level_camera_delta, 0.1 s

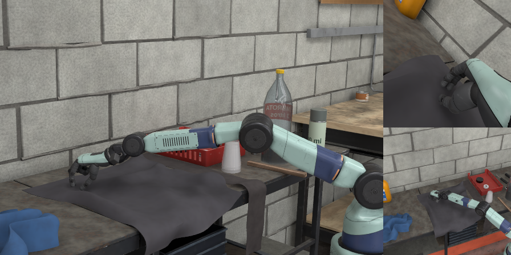R -350 603 1807, -40 92 6, -90 -40 14, 14, tips 15 33 124, 23 62 126, 6 61 126, -10 40 66, -21 39 60. Camera 1524, 1 22 98, 100 -2 0

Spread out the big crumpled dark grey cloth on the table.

R482505504500500500504t499496501i500499500m500500500r499500500l500500499
